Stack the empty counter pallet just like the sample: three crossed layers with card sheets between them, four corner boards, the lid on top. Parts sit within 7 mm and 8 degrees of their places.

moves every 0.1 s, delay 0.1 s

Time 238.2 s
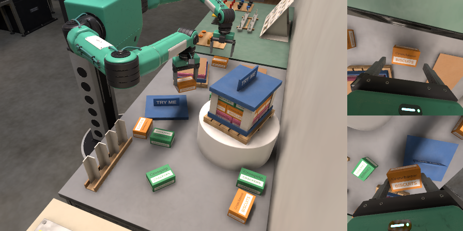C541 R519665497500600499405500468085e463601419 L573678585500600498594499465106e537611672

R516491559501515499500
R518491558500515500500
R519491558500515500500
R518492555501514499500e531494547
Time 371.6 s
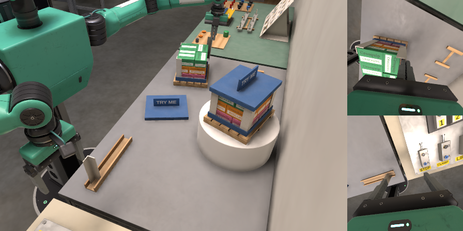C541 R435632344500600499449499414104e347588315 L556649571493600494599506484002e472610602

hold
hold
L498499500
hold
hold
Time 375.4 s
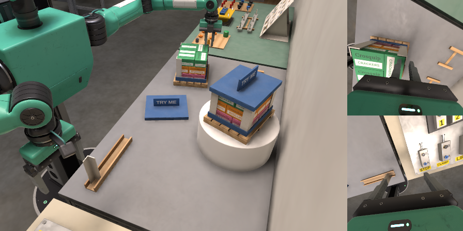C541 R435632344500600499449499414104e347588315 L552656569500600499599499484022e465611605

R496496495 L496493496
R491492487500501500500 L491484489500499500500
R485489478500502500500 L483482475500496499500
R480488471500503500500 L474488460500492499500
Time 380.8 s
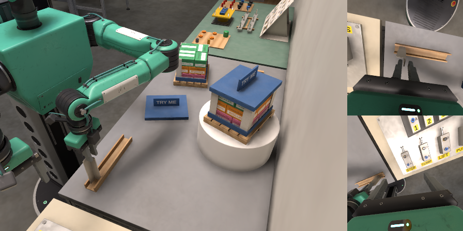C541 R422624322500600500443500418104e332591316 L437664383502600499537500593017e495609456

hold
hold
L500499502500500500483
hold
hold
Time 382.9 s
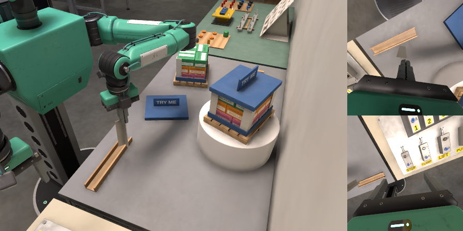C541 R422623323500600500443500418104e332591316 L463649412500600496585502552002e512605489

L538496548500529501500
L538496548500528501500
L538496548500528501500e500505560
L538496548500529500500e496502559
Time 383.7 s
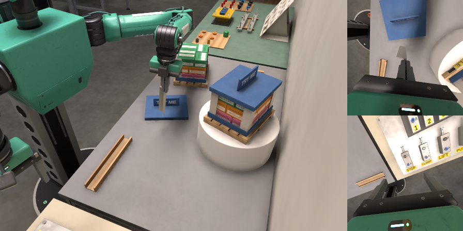C541 R422623323500600500443500418104e331591316 L498646453494600498594505467002e514611542

L537496548501529501500e485501542
L537497548501528501500e483499538
L537496549501529501500e483499535
L536496549500529501500
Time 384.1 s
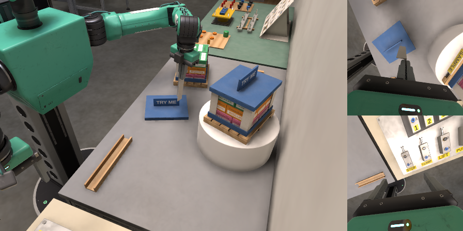C541 R422623323500600500443500418104e332591316 L515645474492600502572507431002e507612562

L537497549501529501500
L536498549501529501500
L535498548501528500500
L533498547501527500500
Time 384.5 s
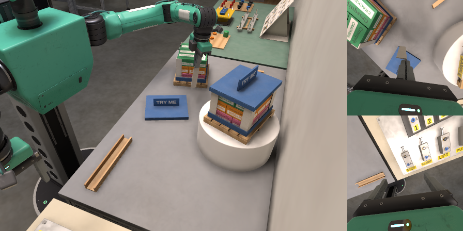C541 R422623323500600500443500418104e332591316 L531644496492599506535509407002e499612575

L527499542501524500500
L521501536501520500500
L514502529501516500500
L508503524501513500500
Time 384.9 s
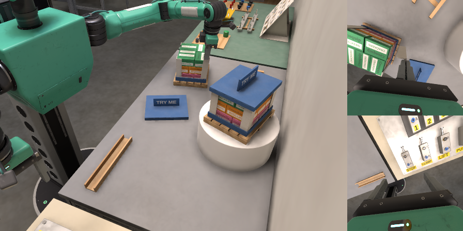C541 R422623323500600499443500418104e332591316 L543644514494599510502510401002e494612582

L503504520500510500500
L499505516500508500500
L497505512500506499500
L497504509500504499500
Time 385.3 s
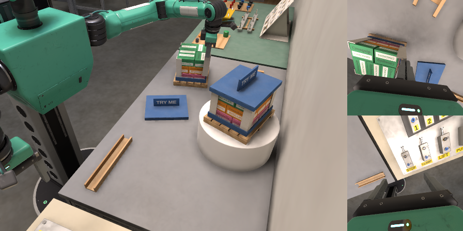C541 R422623323500600499443500418104e332591316 L544647522496599511488511401002e489613587

L497504508500503500500
L497504507
L498504504
L499503502
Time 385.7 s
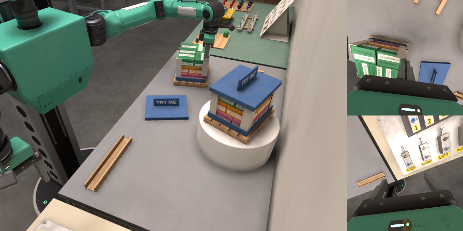C541 R422623323500600499443500418104e332591316 L543649525496599511484511402002e487613590

hold
L499500500
hold
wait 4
L498499499
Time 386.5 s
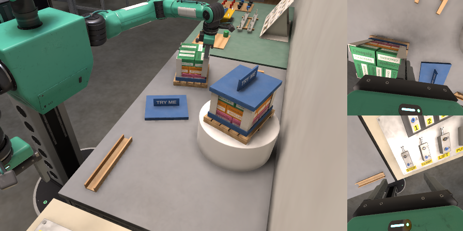C541 R422623323500600499443500418104e332591316 L543650525496599511484511402002e486613590

hold
hold
hold
L499500501500500501500
L499501503499499502500
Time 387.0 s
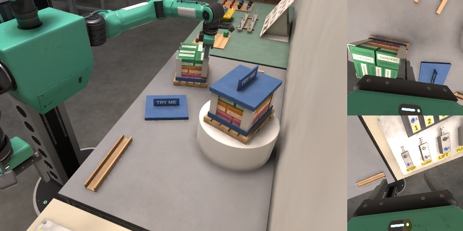C541 R422623323500600499443500418104e332591316 L543650525496599511484511402002e486613590

L499503503499499502500
L498503503
L498504502
L498504501
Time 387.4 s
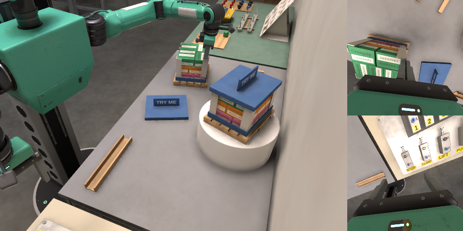C541 R422623323500600499443500418104e332591316 L543651526494599510485509402002e486613590

L498505500
L499505500
L499505501
L498505501499500500500
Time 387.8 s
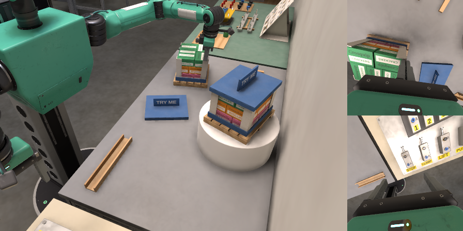C541 R422623323500600499443500418104e332591316 L543654526494599510485509402002e485613591

L498504502498500500500
L498502503497500499500
L497500504496500498500
L497499504495500498500
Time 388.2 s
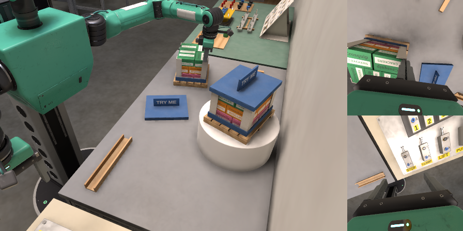C541 R422623323500600499443500418104e332591316 L543656527495600507485506401002e484613592

L497499504495500498500
L497499504496500498500
L498499503497500498500
hold
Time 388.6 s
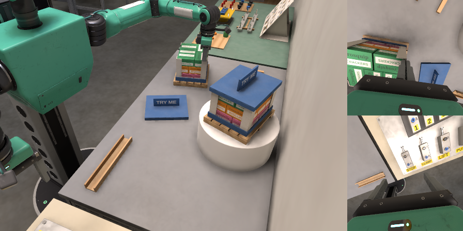C541 R422623323500600499443500418104e332591316 L542656529498600500485500401002e479612596

hold
L499499500500500500538
hold
hold
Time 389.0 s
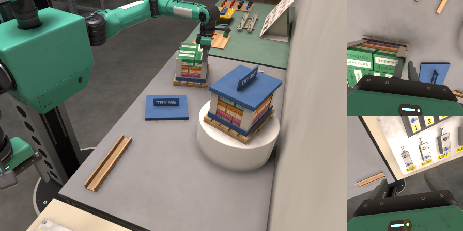C541 R422623323500600499443500418104e332591316 L542656529498600500485499401027e478612597

hold
hold
L494495496
L488489489
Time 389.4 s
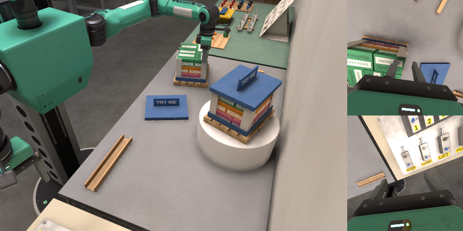C541 R422623323500600499443500418104e332591316 L542656529498600500485499401040e478612597

L477493478500498500500
L467504468500496499500
L460513462500496499500
L458517460500495500500
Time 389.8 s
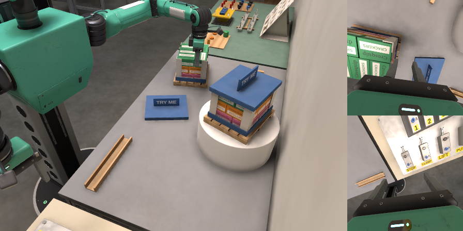C541 R422623323500600499443500418104e332591316 L530655518499600499489499401040e479612596

L458519459500495500500e516503487
L458519459500495500500e520502483
L460518461500495499500
L462518464500496499500
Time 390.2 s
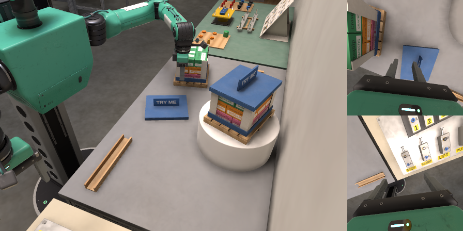C541 R422624323500600499443500418104e332591316 L512664500500600500496500400040e485614591

L466517469500496500500
L472514474499496500500
L479513481
L485512487500499500500
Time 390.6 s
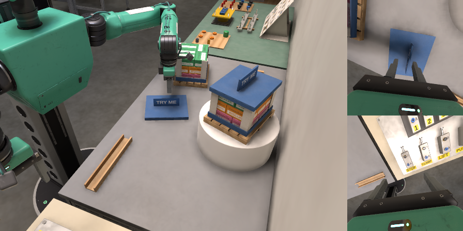C541 R422623323500600500443500418104e332591316 L498671487501600500502500400040e494617581

L491510493
L497506497
L499503500
hold
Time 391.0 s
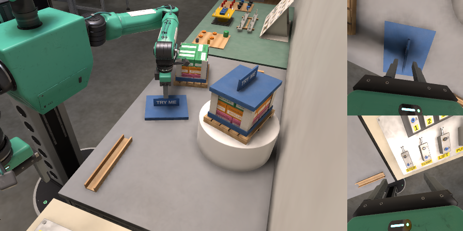C541 R422623323500600500443500418104e332591316 L495675484501600500503500400040e497620577

L500499501
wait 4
L499500501
hold
hold
L500508501499500500480
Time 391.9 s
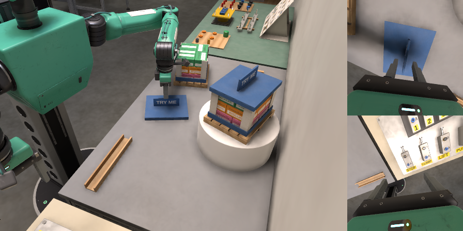C541 R422623323500600500443500418104e332591316 L496675484501600500503500400040e497620577

L500516500
L500519499
L500517500
L499514500
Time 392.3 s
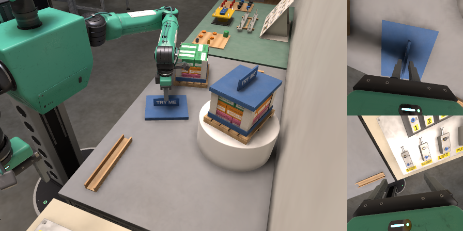C541 R422623323500600500443500418104e332591316 L496681484501600499503499400020e496622577

L499510500
L499505501
L500501501
hold
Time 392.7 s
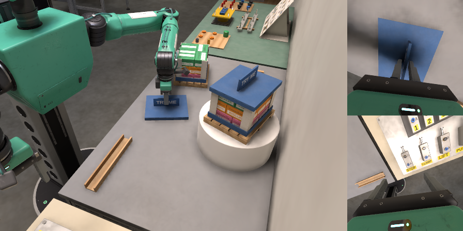C541 R422623323500600500443500418104e332591316 L496686484501600499503499400020e496623577

hold
L499499500500500500480
hold
hold
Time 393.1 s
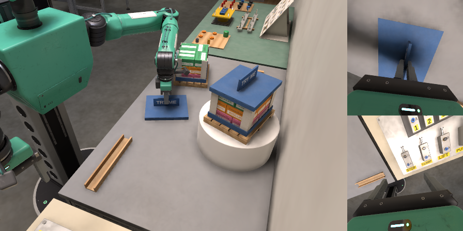C541 R422623323500600500443500418104e332591316 L496686483501600499502499400005e496623577

hold
L499497501
L499485501500498500500
L500470501500496500500
L501456504500489500500e500483502
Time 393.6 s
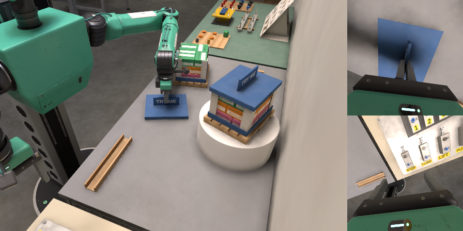C541 R422623323500600500443500418104e332591316 L496683484501600499504499400005e496623577

L502447507500482500500
L504444512500478500500
L507446518500477500500
L512451528500477500500
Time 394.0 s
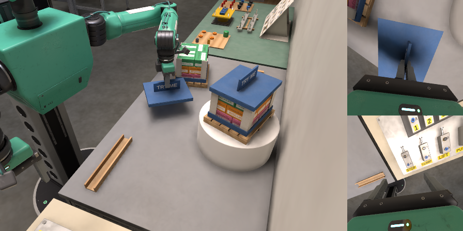C541 R422623323500600500443500418104e332591316 L497662486501600499527499404005e495615580

L516458537500477501500
L520470545500476501500
L523481550501476500500
L525491552501477500500
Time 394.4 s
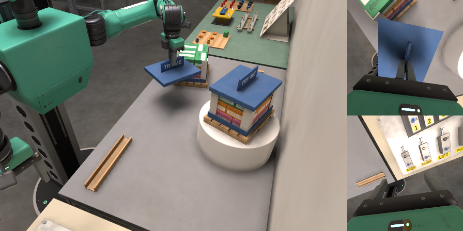C541 R422623323500600500443500418104e332591316 L505643501500600498560498420005e485611591

L526496554500477500500
L525499554500476500500
L524499553501477500500
L524499550501478499500
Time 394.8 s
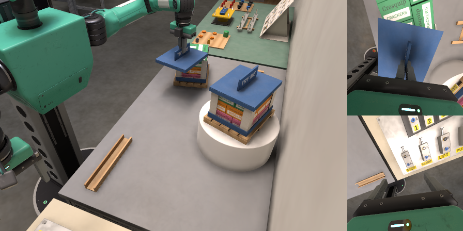C541 R422623323500600500443500418104e332591316 L516641525500600498584499446005e469610603

L522500546500480499500e482501511
L518501540500483500500
L515501534500485500500
L512503525501489500500
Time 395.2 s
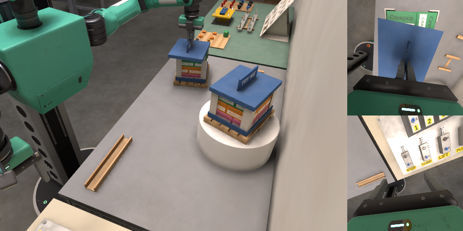C541 R422623323500600499443500418104e332591316 L526641545500600499596499473005e460610608

L508503517501493499500
L504504509
L500503503
L499501500500500500500
